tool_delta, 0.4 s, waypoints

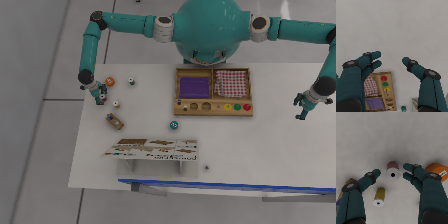R -482 1181 553, 0 100 0, 4 0 100, 49, tips 0 -34 145, 12 33 147, -12 33 146. L 505 1051 391, 1 100 -1, -22 0 -98, 46, tips 0 32 145, 12 -31 147, -12 -31 147. Base. Camera 1216, -9 93 36, 100 9 0

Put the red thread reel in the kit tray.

R500500500500500500486t500508500i500492500m500492500 L500500500500500500499t500499500i500500500m500501500
